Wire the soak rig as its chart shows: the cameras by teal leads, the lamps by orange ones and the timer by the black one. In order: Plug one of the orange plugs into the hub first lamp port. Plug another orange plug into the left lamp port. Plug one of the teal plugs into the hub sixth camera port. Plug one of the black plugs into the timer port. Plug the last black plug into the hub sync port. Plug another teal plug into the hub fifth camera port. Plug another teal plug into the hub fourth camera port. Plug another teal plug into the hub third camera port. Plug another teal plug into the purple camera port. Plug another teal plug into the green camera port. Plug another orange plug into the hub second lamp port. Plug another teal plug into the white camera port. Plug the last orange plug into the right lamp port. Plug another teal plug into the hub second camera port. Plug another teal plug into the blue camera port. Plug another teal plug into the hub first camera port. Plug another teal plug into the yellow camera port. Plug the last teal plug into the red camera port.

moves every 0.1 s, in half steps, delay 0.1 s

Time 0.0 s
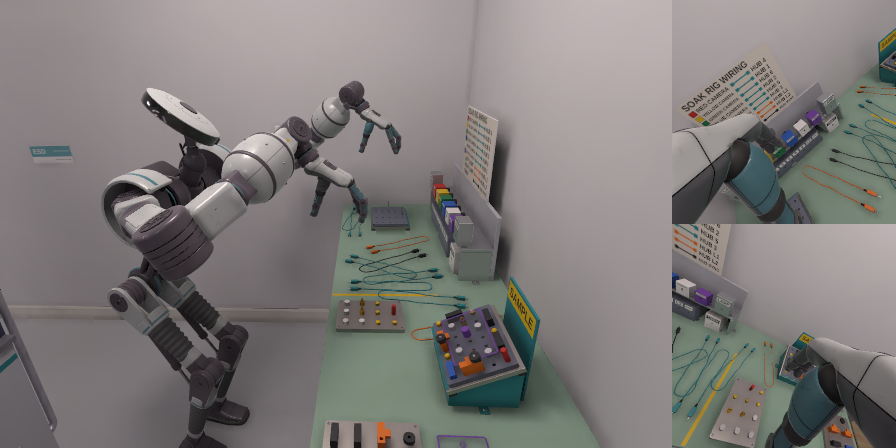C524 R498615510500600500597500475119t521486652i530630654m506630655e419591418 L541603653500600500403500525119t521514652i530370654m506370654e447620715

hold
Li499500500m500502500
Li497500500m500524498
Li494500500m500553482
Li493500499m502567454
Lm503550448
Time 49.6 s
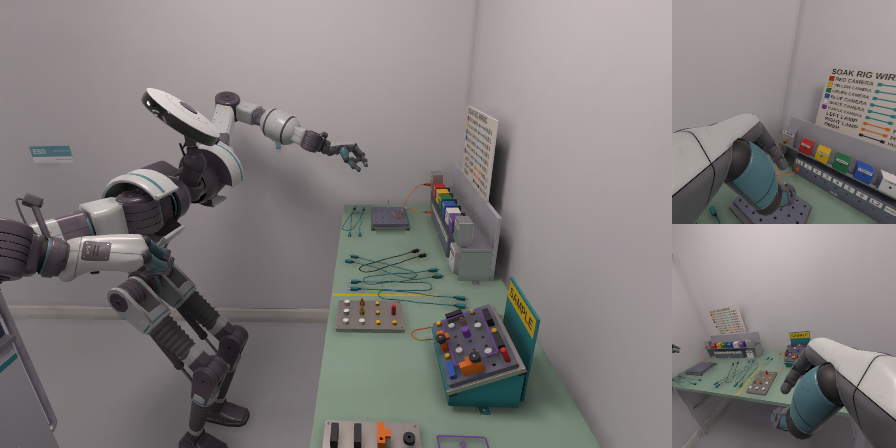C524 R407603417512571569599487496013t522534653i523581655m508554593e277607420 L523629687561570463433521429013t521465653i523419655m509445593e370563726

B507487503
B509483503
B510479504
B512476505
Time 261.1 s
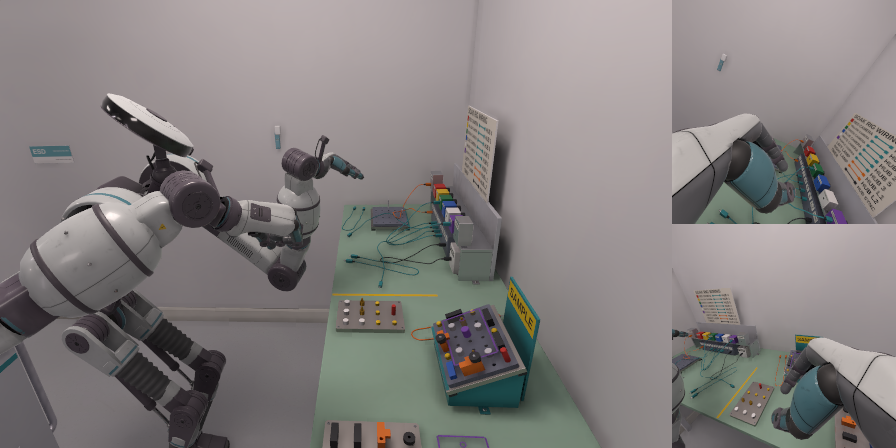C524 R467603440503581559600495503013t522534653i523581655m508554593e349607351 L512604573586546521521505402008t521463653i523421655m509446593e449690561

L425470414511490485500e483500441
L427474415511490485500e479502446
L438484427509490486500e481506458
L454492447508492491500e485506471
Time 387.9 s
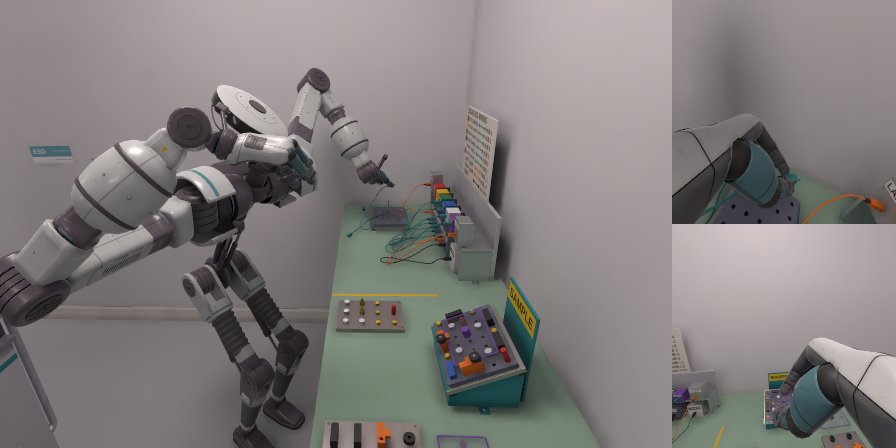C524 R478575461544578544587474458009t521537653i523579655m509554592e347608408 L560660711571561534543500410000t522456653i524428655m509444579e473541700

L562522446500542500500e519516507
L566534447498540501500e529526512
L570550452498538501500e544540517
L572564458498534501500e569540506
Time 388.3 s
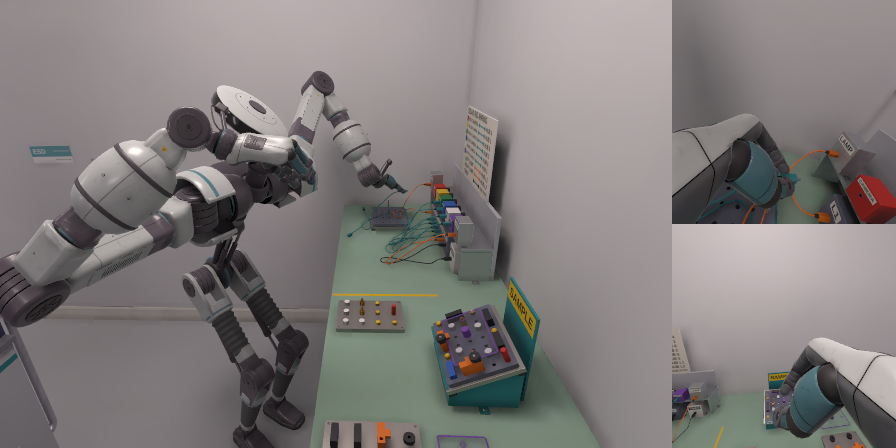C524 R478574461544578544587474458009t521537653i523579655m509554592e347608408 L573664699577562514517501401000t522456653i524428655m509444579e478544701

L572578466499528498500e589544499
L570582476499522498500e585558503
L558574484500514500500e564566513
L544562493500510500500
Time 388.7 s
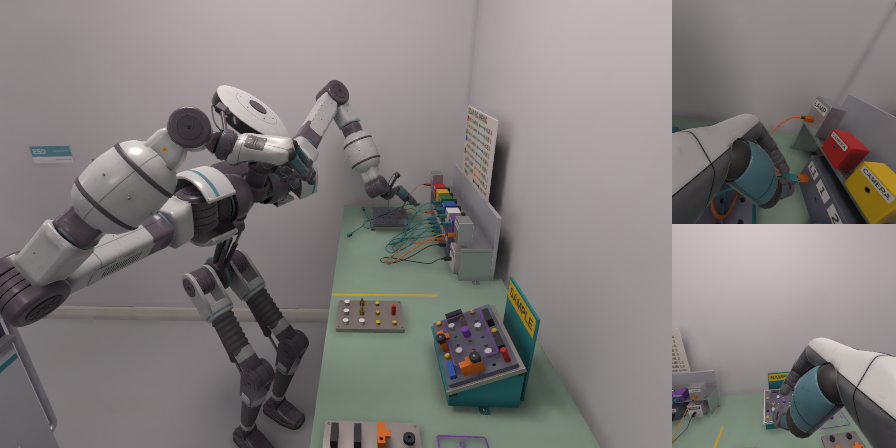C524 R478575461544578544587474458009t521537653i523579655m509554592e346608408 L586677693578562501500501400000t522456653i524428655m509444579e493554702

L527544497
L516530500
L510514499500502500500
L504506499t502492498i501509497
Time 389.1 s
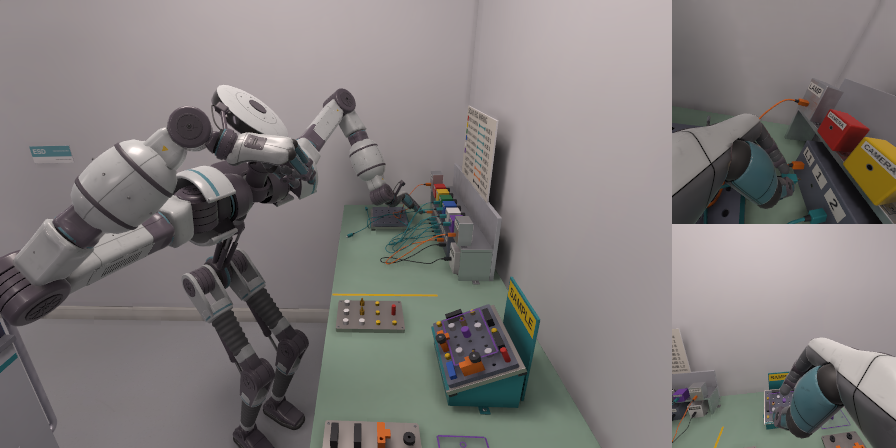C524 R478574461544578544587474458009t521537653i523579655m509554592e346608408 L593687692578562497496501400000t522456653i524428655m509444579e500563704

Lt502496499i501505498
hold
hold
Lm500500501
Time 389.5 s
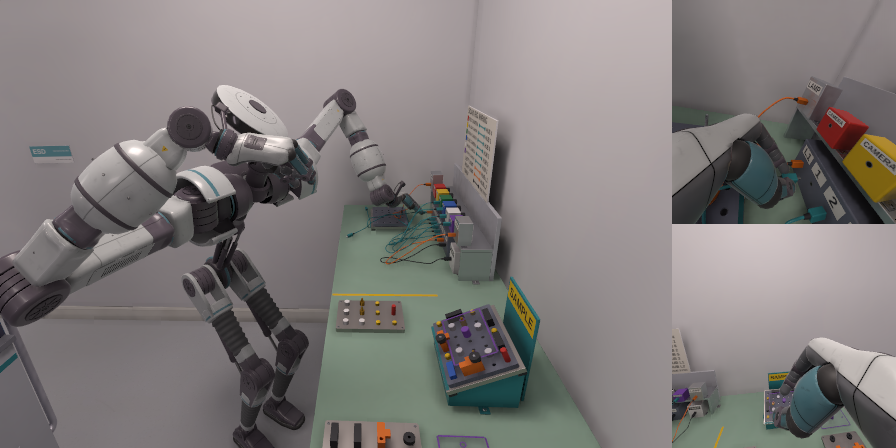C524 R478574461544578544587474458009t521537653i523579655m509554592e346608408 L593688691578562496495501400001t523457653i524428654m509444579e501564704

L502502499
L509506498500498500500
L517510495
L523512493499498498500
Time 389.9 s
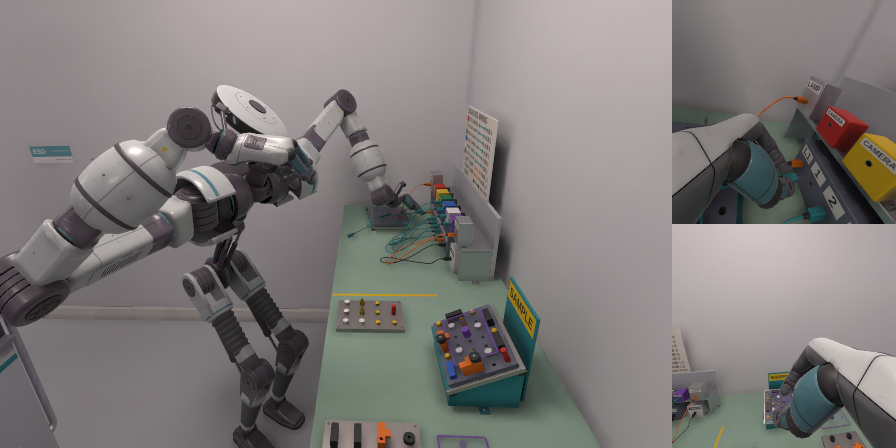C524 R478575461544578544587474458009t521537653i523579655m509554592e346608408 L594688691578562497496501400001t523457653i524428654m509444580e502564704

L525512492499498498500
L522510491
L517506495500498500500
L509502498
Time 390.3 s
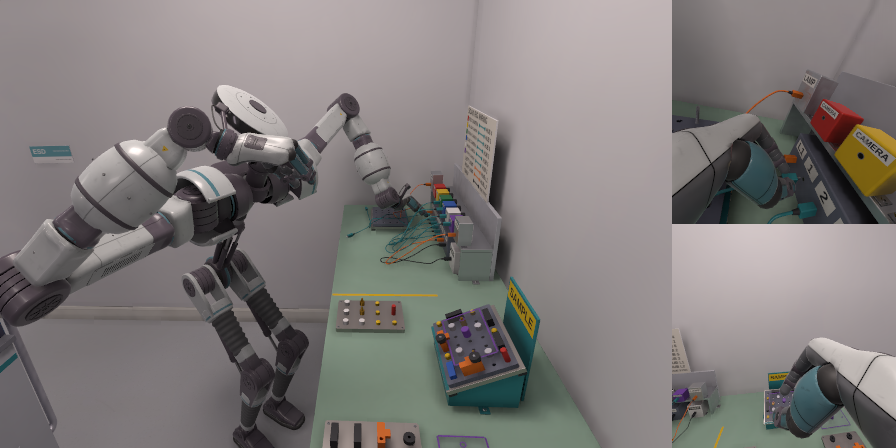C524 R478575461544578544587474458009t521537653i523579655m509554592e346608408 L599690690579562497497500400001t523457653i524428654m509444580e505568705

hold
hold
L503500500
L504504502500502500500
L508506503
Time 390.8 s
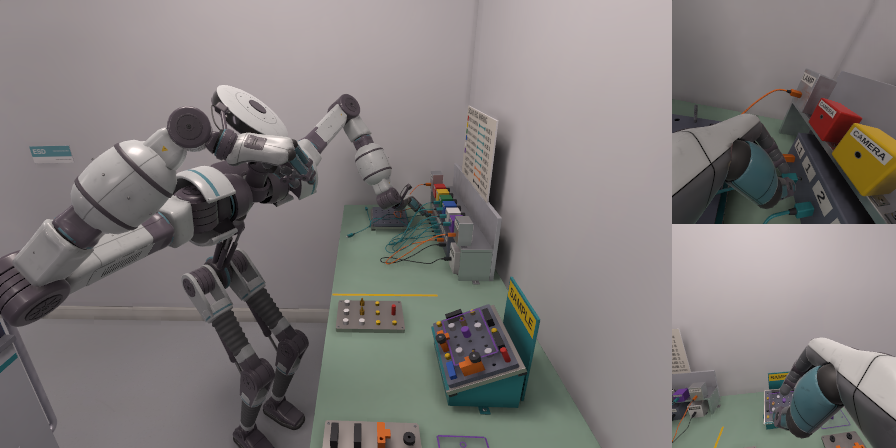C524 R478574461544578544587474458009t521537653i523579655m509554592e346608408 L600691690579562498497500400001t523457653i524428654m509444580e505569705

L507506505
L508504503
L505504503e498510504
L506502500
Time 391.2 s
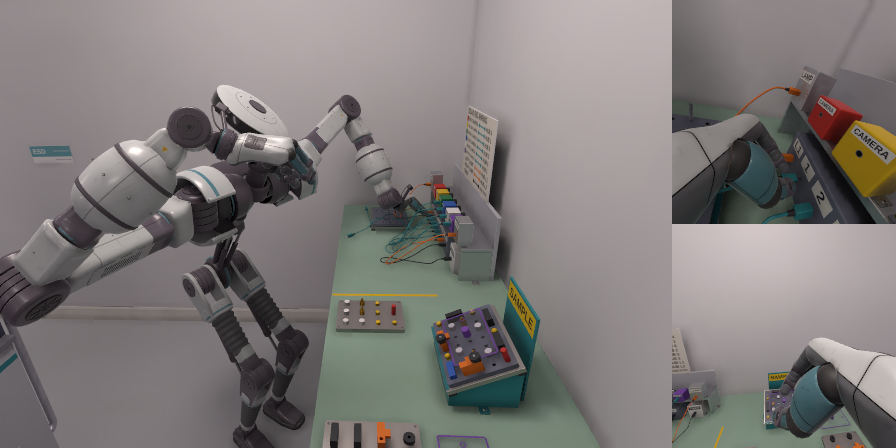C524 R478575461544578544587474458009t521537653i523579655m509554592e346608408 L601692691579562497496500400001t523457653i524428654m509444580e506570705

L504502499t501494498i501506498
hold
L504502499t501492498i501507498m500500499
Lt501491498i501509498
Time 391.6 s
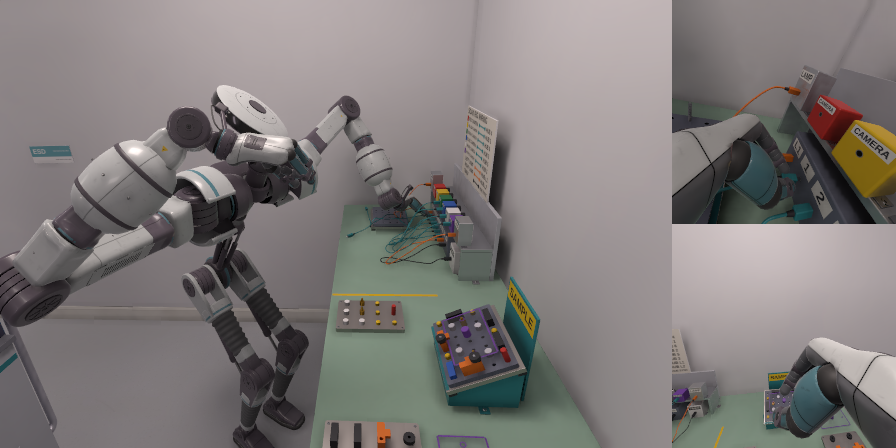C524 R478574461544578544587474458009t521537653i523579655m509554592e346608408 L602692691579562497496500400000t523457653i524428654m509444580e506571705

Lt501490497i501510497
Lt502489497i502512497
Lt503482494i503518493
L507502496t503480493i503521492
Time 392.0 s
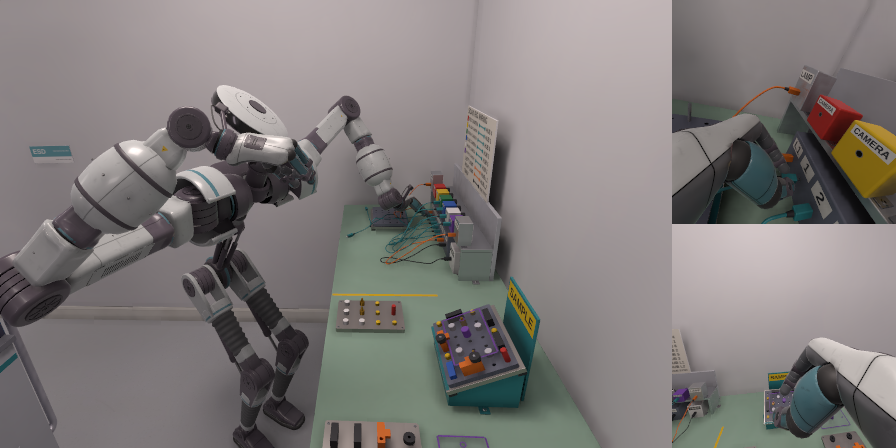C524 R478574461544578544587474458009t521537653i523579655m509554592e346608408 L602692691579562497496500400000t522456653i524428655m509444579e506571705

L510502494t503479493i504521492
L513504494
L513504494
L512504492
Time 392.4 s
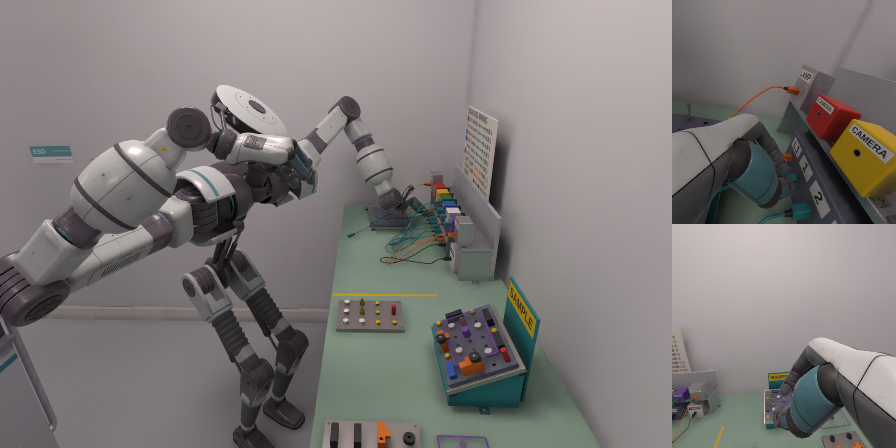C524 R478574461544578544587474458009t521537653i523579655m509554592e347608408 L602692690578562498497500400000t522455653i525429655m509444579e506572705

L512504492
L512506495t504480493
L513506499
L513504499
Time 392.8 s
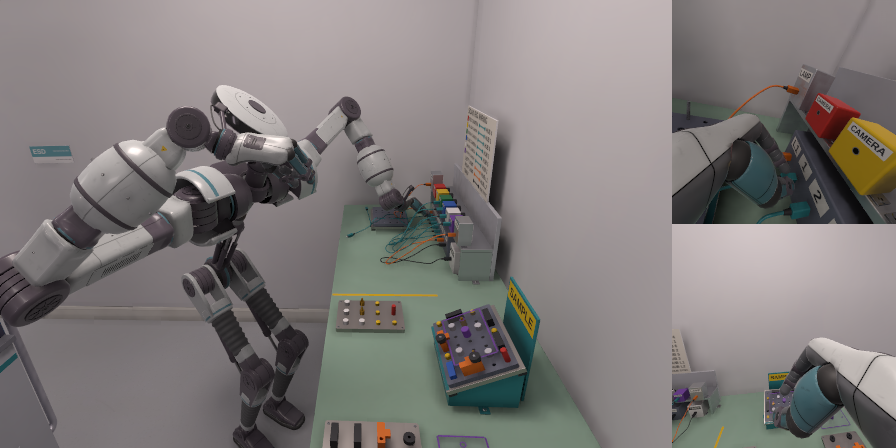C524 R478574461544578544587474458009t521537653i523579655m509554592e347608408 L603692690578562498497500400000t522455653i525428655m509444579e507572705

L514502498
L514502495
L516502494
L515506492
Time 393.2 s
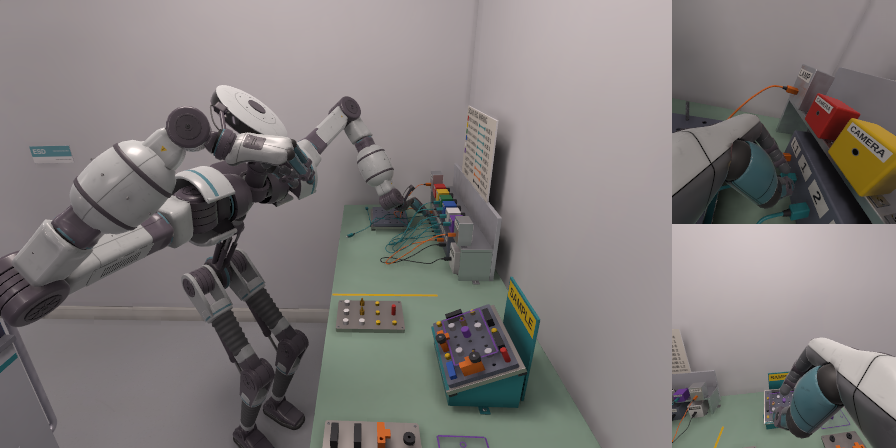C524 R478574461544578544587474458009t521537653i523579655m509554592e346608408 L603692690578562498497500400000t522455653i525428655m509444579e507572705

L516508494
hold
hold
hold
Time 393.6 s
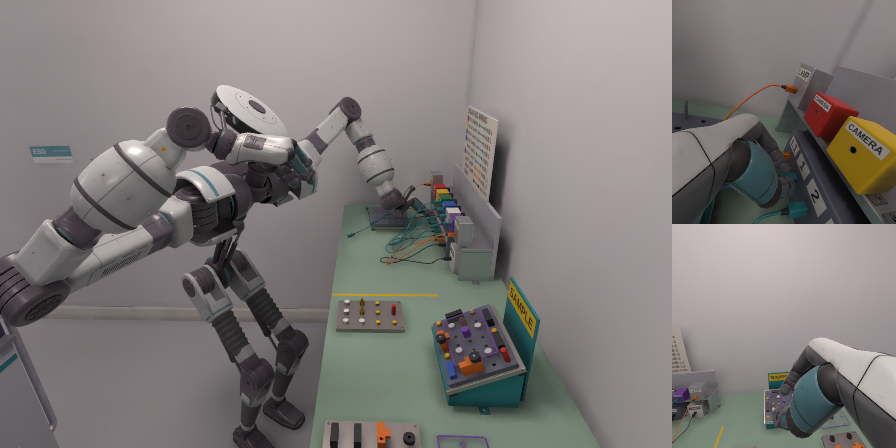C524 R478574461544578544587474458009t521537653i523579655m509554592e347608408 L604692690579562498497500400000t523455653i525428655m509444579e507573705

hold
hold
hold
L506502498t503489497i501512496
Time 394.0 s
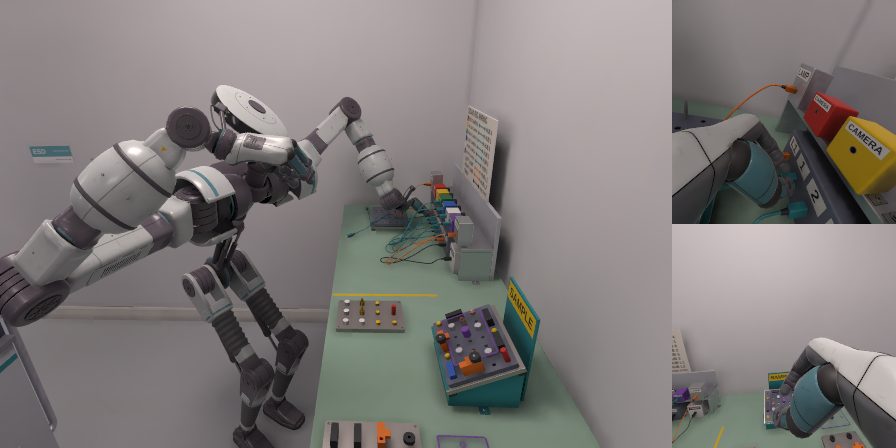C524 R478574461544578544587474458009t521537653i523579655m509554592e346608408 L604692690579562498497500400000t523455653i525428655m509444579e507573705

L503502500t500499500i500501500
L503502500t500501500i500499500
hold
Lt500501500i500500499
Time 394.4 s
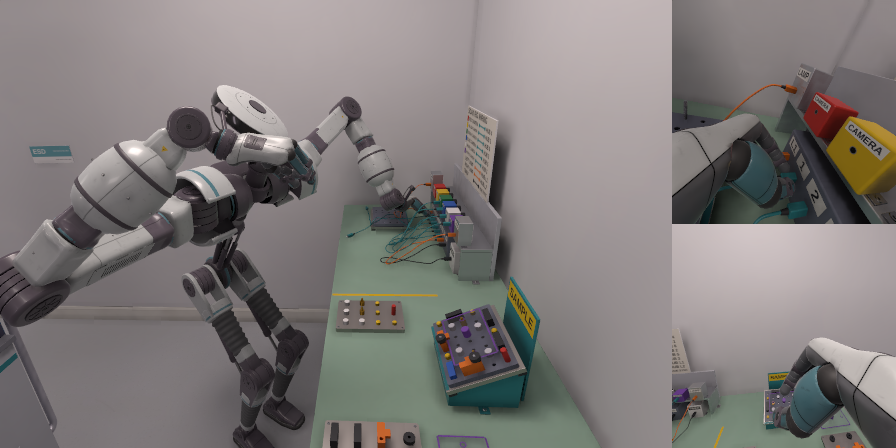C524 R478575461544578544587474458009t521537653i523579655m509554592e346608408 L604692690579562497497500400001t523457653i525427655m509444579e507572705

Li500500499
Lt500505500i500496500
Lt500506500i499495500m500501506
Lt499505500m500500507
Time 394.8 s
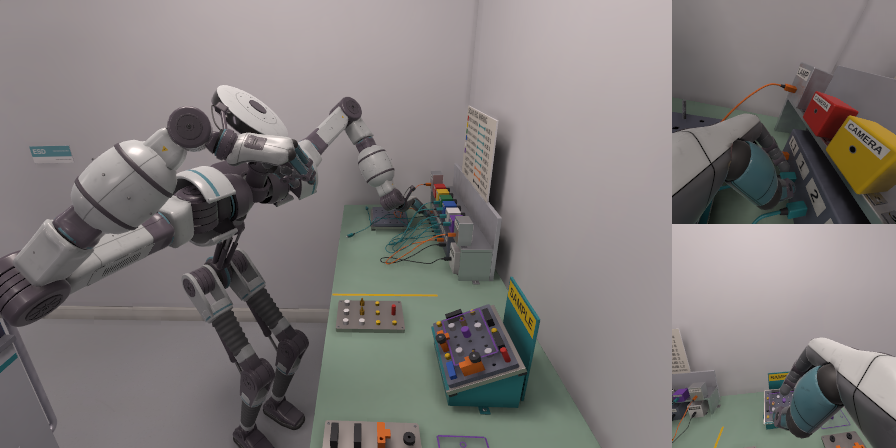C524 R478575461544578544587474458009t521537653i523579655m509554592e346608408 L604693690579562497496500400005t522459653i525424655m509444579e507572705

Lt499502500m500500507
Li499500500m499500507
L494494500t500502500i499498500m499501506
L483486502m500500503
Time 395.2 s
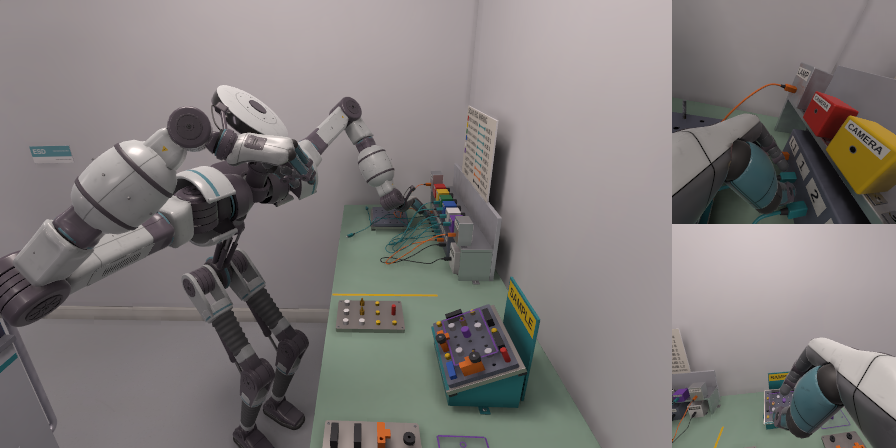C524 R478575461544578544587474458009t521537653i523579655m509554592e346608408 L604693690579562497496500400009t522463653i524421655m509445588e507572705

L467476502t500502500m500500503
L453468501e467458499
L440458508504498502500e460452497
L429456517508496503500m500500501e458442492
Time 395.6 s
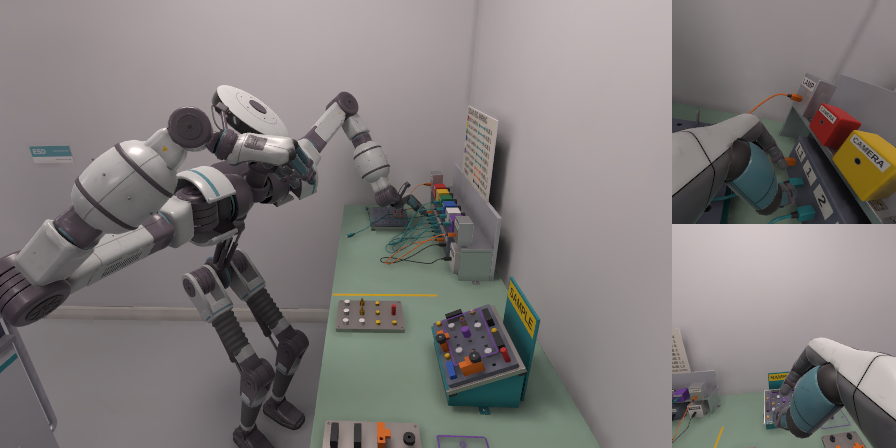C524 R479575461544578544587474458009t521537653i523579655m509554592e346608408 L597687690578562497496500400012t522465653i523419655m509446592e503567705

L420456528514494507500e461436483
L414454533516492510500e462432478
L411452538519492510500e462432475
L408456544523492511500e468436472
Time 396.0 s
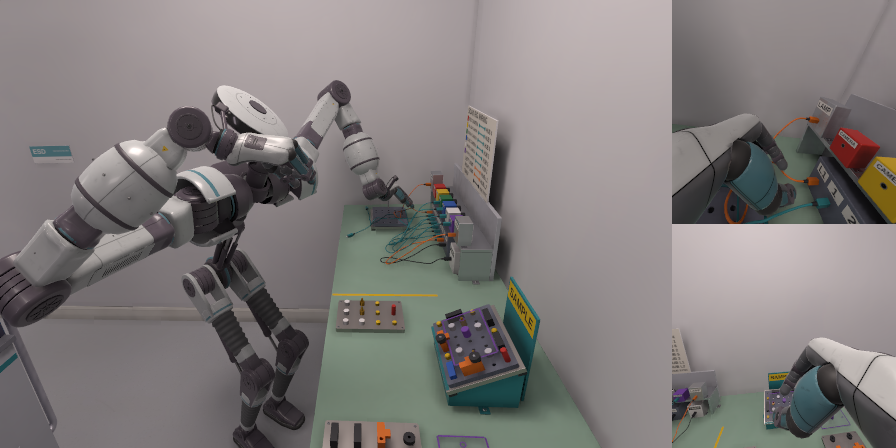C524 R478574461544578544587474458009t521537653i523579655m509554592e347608408 L580678696575565507501510400012t522465653i523419655m509446593e495554702

L409462548525490513500e476444470
L412468551525486513500e485452471
L416476553523480514500e494466476
L422484553520474514500e503478482
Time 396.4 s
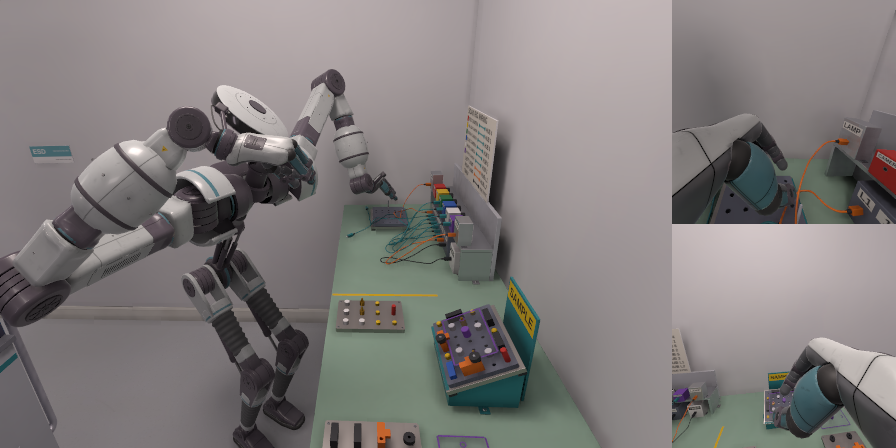C524 R478575461544578544587474458009t521537653i523579655m509554592e347608408 L561670706568569523507526404012t522465653i523419655m509446593e489542696

L433492551515466514500e521484479
L445500543506462510500e539486471
L458504534501460507500e532494479
L468506528497460505500e514504495
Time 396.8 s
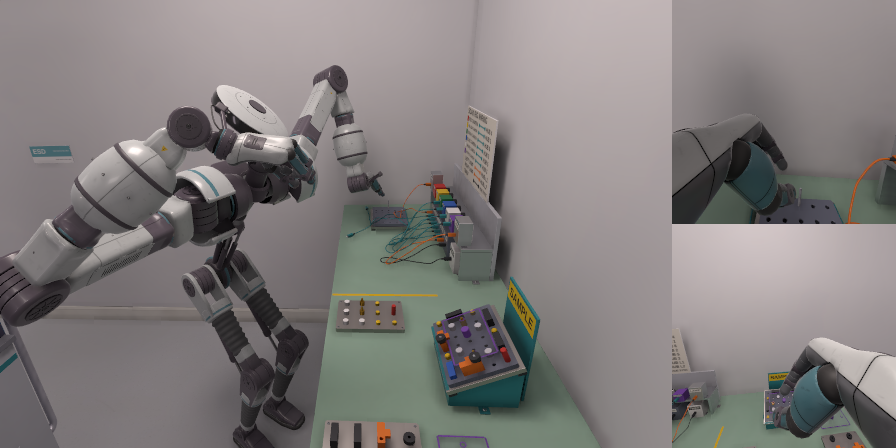C524 R478574461544578544587474458009t521537653i523579655m509554592e346608408 L547669716555571543525534410012t522465653i523419655m509446593e492538691

L474510522493458504500e501512507
L477510523492458499500e498514513
L480512520490460498500e496516514
L483514517490460498500e496516517
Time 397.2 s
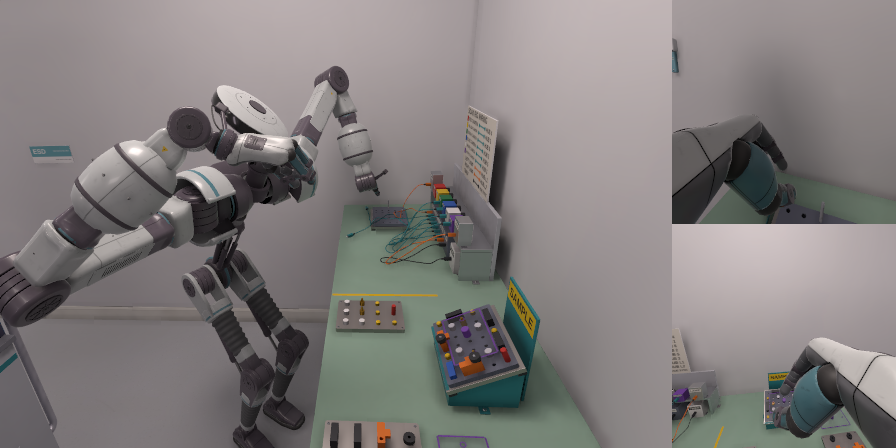C524 R478574461544578544587474458009t521537653i523579655m509554592e347608408 L541670721542574553550530419012t522465653i523419655m509446593e493539692

L486516515489460496500e496518517
L486514515490462495500e496518517
L486514515490462495500e496518517
L485516513491462492500e495520518
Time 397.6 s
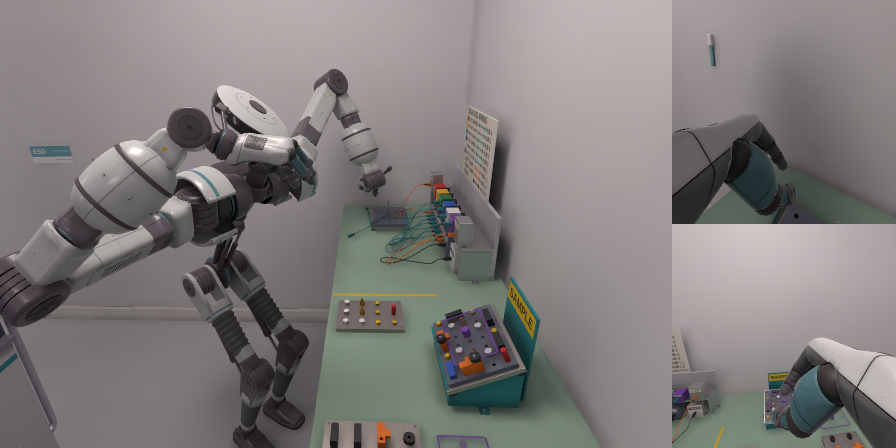C524 R478575461544578544587474458009t521537653i523579655m509554592e347608408 L537673724529577557571523433012t522465653i523419655m509446593e492542695

L486518512491462492500e495522518
L488520513492462491500
L488520513492462491500
L488522513492462488500
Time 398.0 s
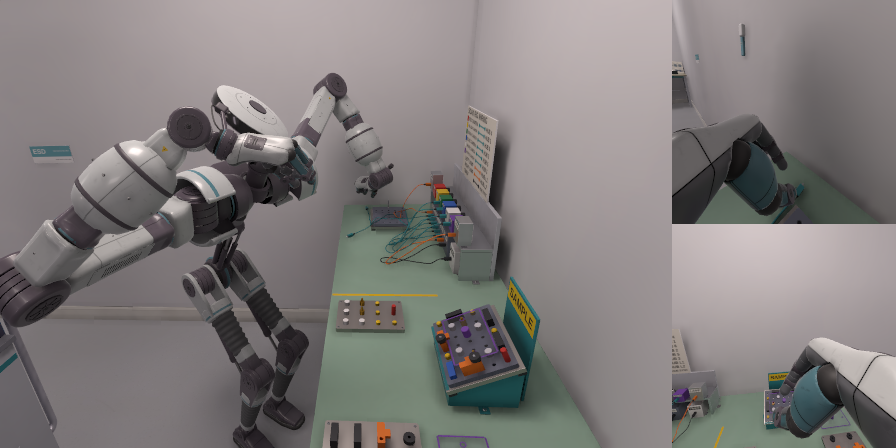C524 R478575461544578544587474458009t521537653i523579655m509554592e347608408 L534676727520578559585516450012t522465653i523419655m509446593e491546698

L488524513492462488500
L486526512495462488500
L486530512495462488500e499530520
L486534512495464488500e497532521
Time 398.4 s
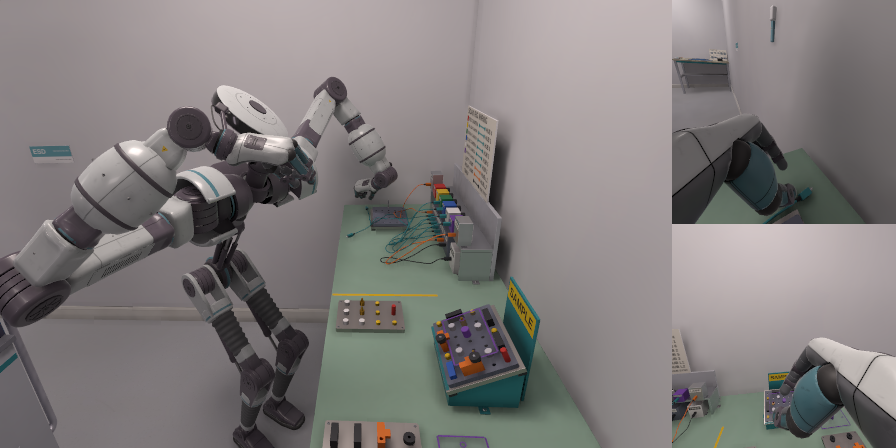C524 R478574461544578544587474458009t521537653i523579655m509554592e347608408 L531681729511580560597506475012t522465653i523419655m509446593e491551701

L489534512496466490500
L488532511498472491500
L491528508498478494500
L491520505499486496500
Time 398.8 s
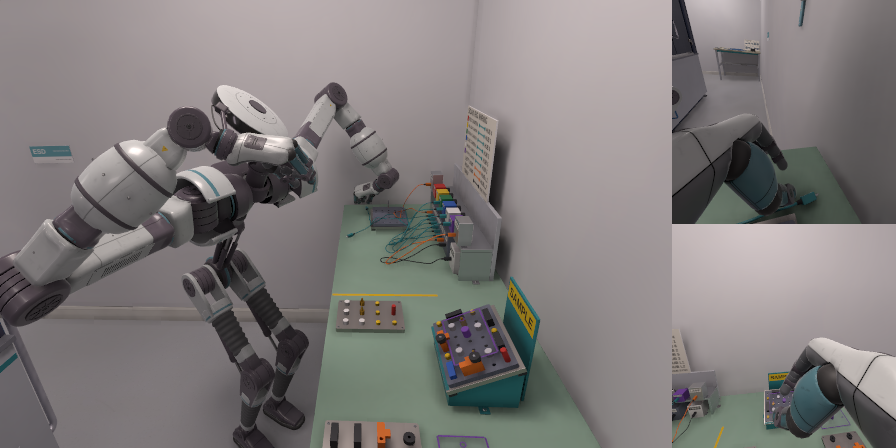C524 R478574461544578544587474458009t521537653i523579655m509554592e346608408 L528689732502580560600498500012t522465653i523419655m509446593e491557705

L497512503499492498500
L498506501499496498500
L500502500
hold
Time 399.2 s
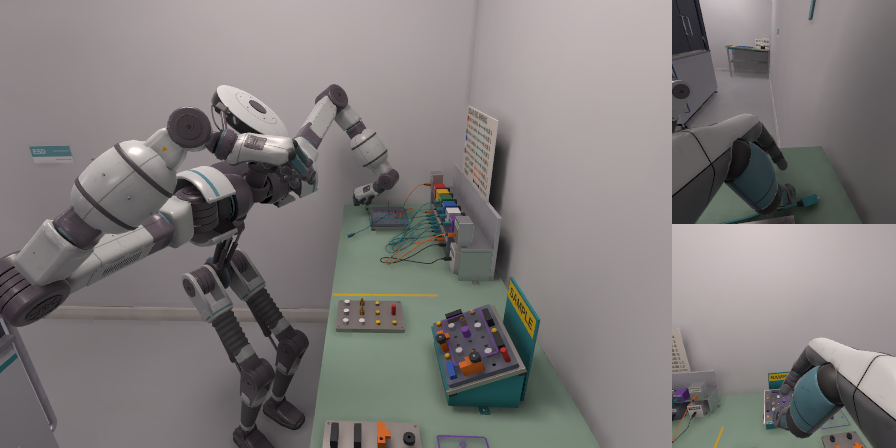C524 R478575461544578544587474458009t521537653i523579655m509554592e346608408 L527691732500581559600496506012t522465653i523419655m509446593e492559706

hold
L512506519t500497500i500503500
L523512538500498500500t500496500i500505500
L531520550500496500500t500496500
L530524549500496500500t500496500i501505500
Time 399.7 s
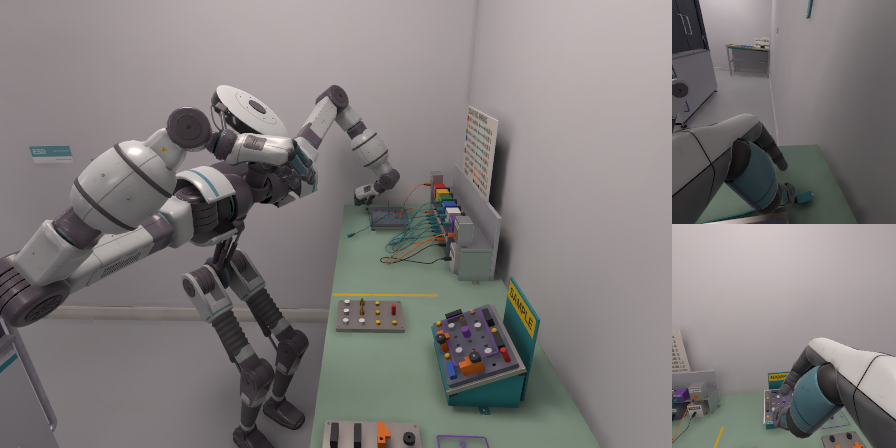C524 R478575461544578544587474458009t521537653i523579655m509554592e346608408 L529692736499581559600496506009t522463653i523421655m509446593e493560706

L518524529t500497500i501505500
L506518510t500497500i501505500
L500514500t499496500i500505500
L499512498502500499500i500503500
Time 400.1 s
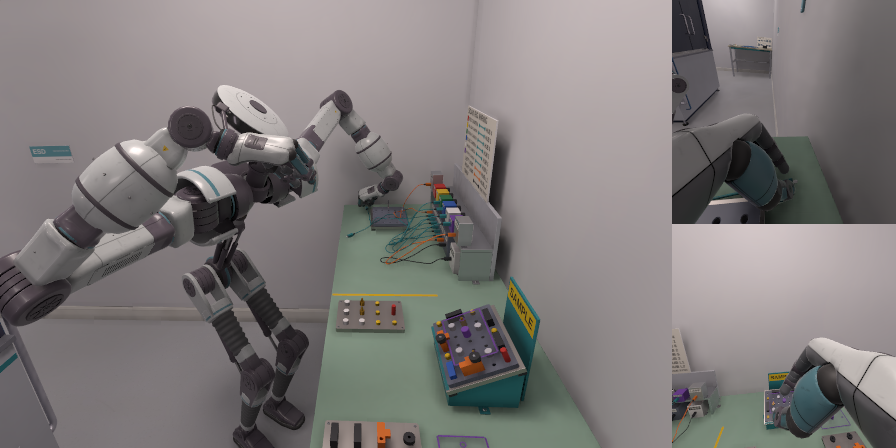C524 R479574461544578544587474458009t521537653i523579655m509554592e346608408 L533697742498581559600496508002t522459653i524427655m509446593e497565707

L500508500t500496500
Lt500498499i500503499
Lt501494498i501507498m500500497
Lt501490497i502512496m500501496
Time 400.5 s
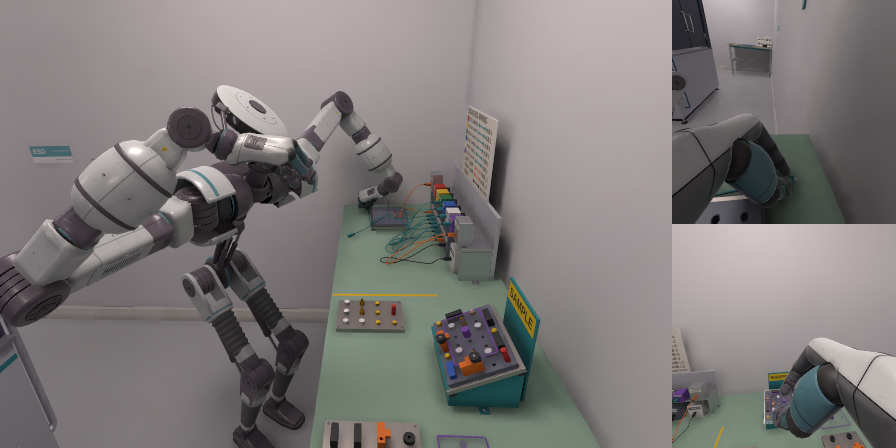C524 R478575461544578544587474458009t521537653i523579655m509554592e346608408 L533699742498581559600496508000t521455653i524430655m509446593e498566707

Lt501492498i502509497
L500502500t500498500i500502500m500500496
L500506500m500500496e498508504
L500508500i500501500m500500496
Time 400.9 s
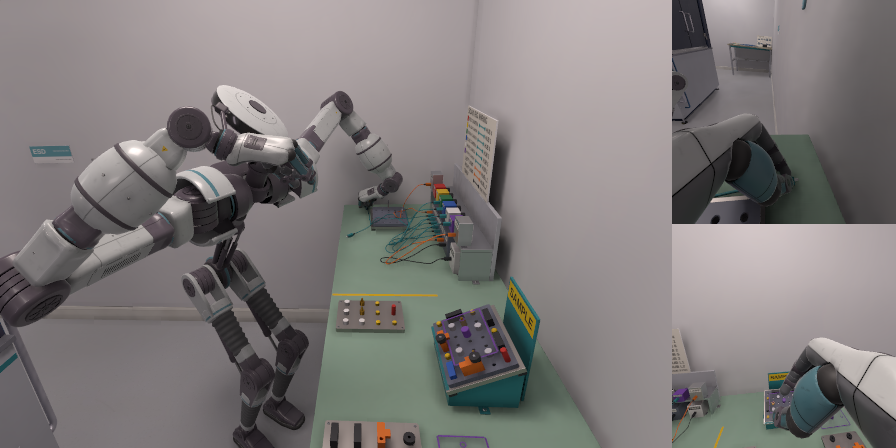C524 R478575461544578544587474458009t521537653i523579655m509554592e346608408 L533698742498581559600496508000t522451652i526436653m509446588e498566707

Lt499498499i500503499m500500496
Lt499498500m500500497
Lt498499500i500502500m500499497
Lt498500500i500501500m500499499
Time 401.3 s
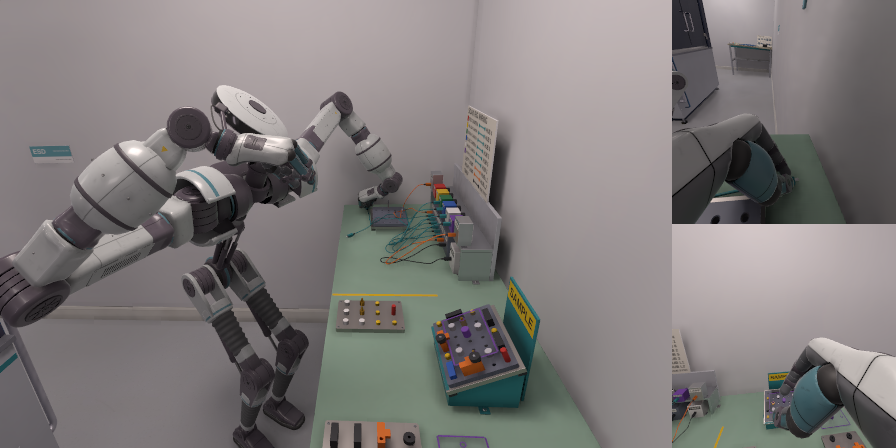C524 R478575461544578544587474458009t521537653i523579655m509554592e346608408 L532699742498580559600496508000t523451652i525435654m509446583e497566707

Lt499501500i500499500m500500501
L491506502t499502500m500500503
L484504503m500500504
L479502503m500500504
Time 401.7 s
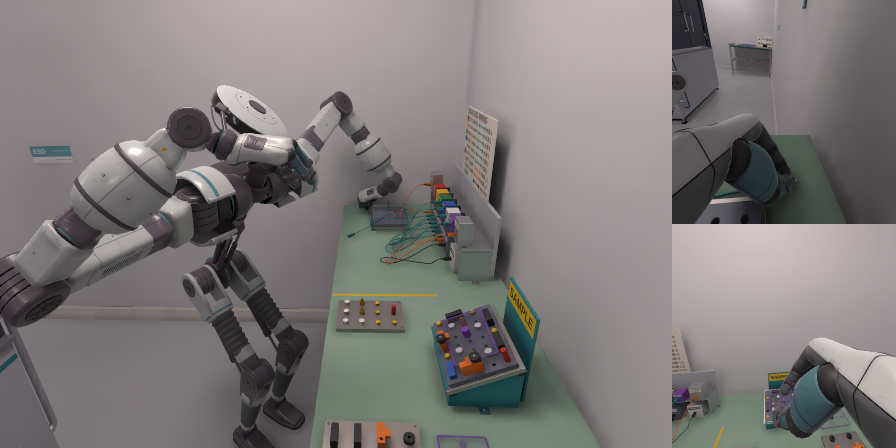C524 R478575461544578544587474458009t521537653i523579655m509554592e346608408 L531699742498581559600496508000t523452652i525434654m509445584e497566707

L477502504t498502501i499496500m500500507
L476504506i499496501m500500507
L477504504
L477504504t498498500
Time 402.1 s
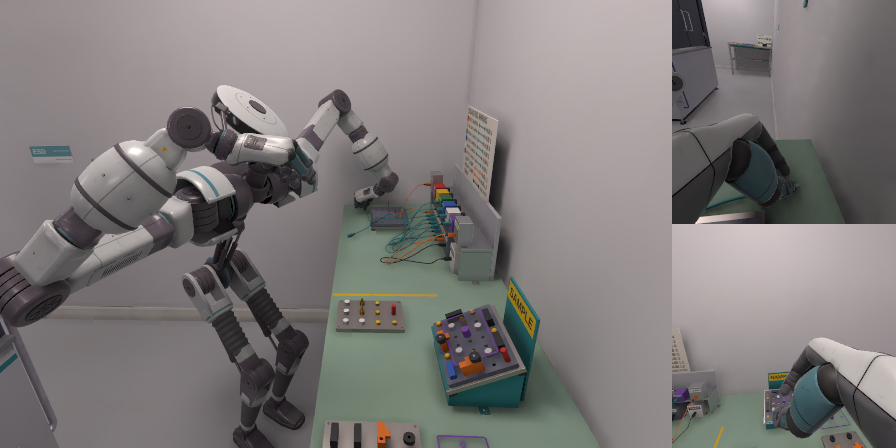C524 R478575461544578544587474458009t521537653i523579655m509554592e347608408 L527698743499580559600495508000t523456653i524430655m509446592e495564707

L476506506
L474506504t497496500
L474506504
L474506504t497495499
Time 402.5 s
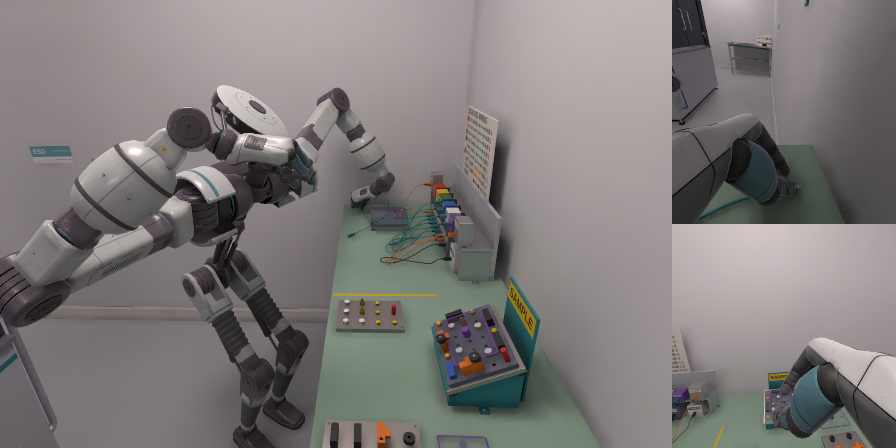C524 R478575461544578544587474458009t521537653i523579655m509554592e347608408 L523698743499580559600495508000t523457654i524430655m509445593e494562707

L477504504t496494498
L484498503t496494498
L493492501
L497492500
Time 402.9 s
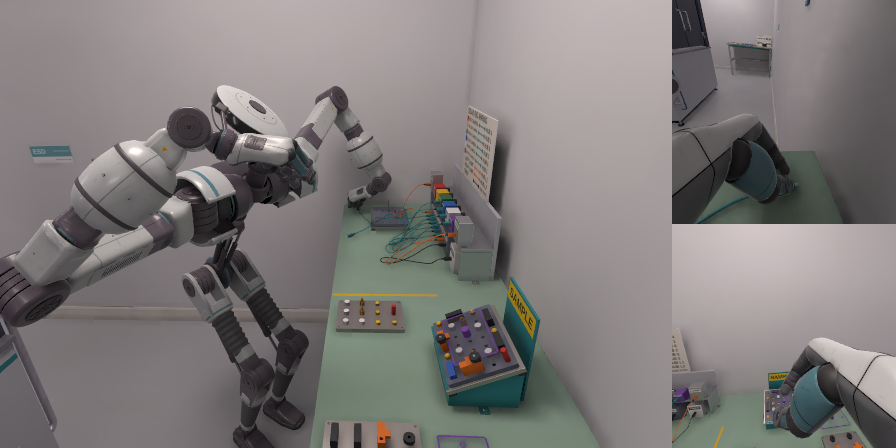C524 R478575461544578544587474458009t521537653i523579655m509554592e347608408 L519698744499581559600495508000t520452653i524430655m509445593e492560706

L500496500t500500499
Lt502502500
hold
L500498500t502502501
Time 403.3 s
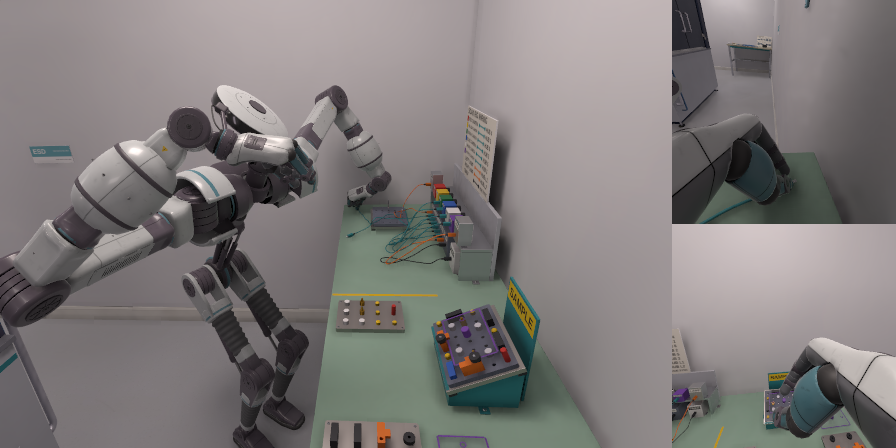C524 R478575461544578544587474458009t521537653i523579655m509554592e347608408 L519697744498581559600496508000t520452652i524430655m509445593e492559706

L500492500
L499484498t501502501i500499500
L501478489t500505500i499496500
L502476475t500508500i499492500
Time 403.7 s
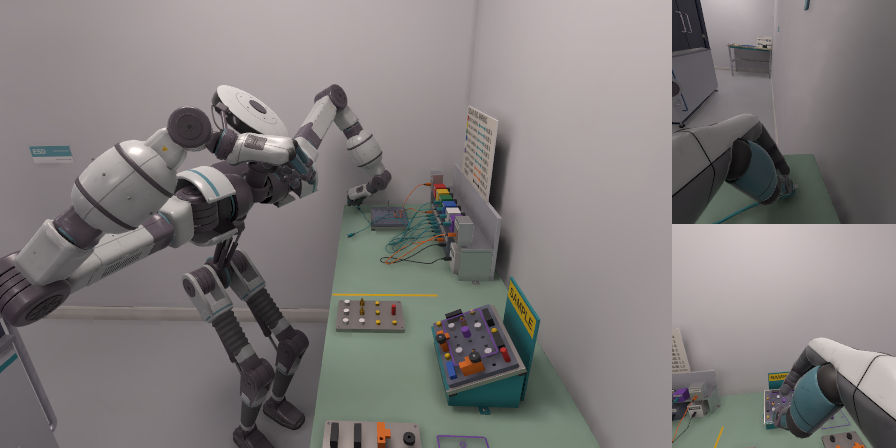C524 R478574461544578544587474458009t521537653i523579655m509554592e347608408 L519695744498581559600496508000t521454653i524429655m509445593e491558706

L504476462t500511500i499490500
L504480456t500508500
L506486458
L503490468
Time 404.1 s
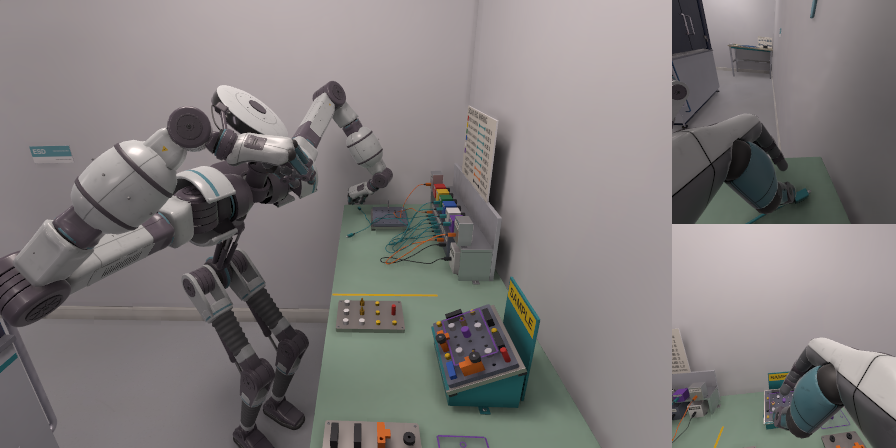C524 R478575461544578544587474458009t521537653i523579655m509554592e347608408 L520690736499581559600496508011t521464653i523420655m509445593e490555704

L501496483
L500500494
hold
L500500500
hold
